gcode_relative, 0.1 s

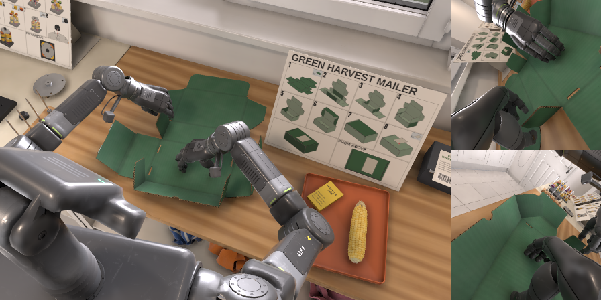R 463 -4 777, 1 1 -100, 3 100 1, 71, tips 15 4 124, 21 89 125, 4 90 125, -12 90 122, -27 92 108. L 616 147 828, 34 0 -94, 2 100 0, 20, tips 15 -22 125, 15 -72 125, 6 -43 74, -10 -40 66, -22 -39 60. Base. Camera -73 -234 1728, 55 14 -83, 21 -98 -3

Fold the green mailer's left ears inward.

T2 G91 G1 X0.0 Y0.0 Z0.0 A0.0 B0.0 C0.0 S14.4
T2 M100 (thumb) 0.0 -2.0 0.0
T2 M100 (index) 0.0 2.0 0.0
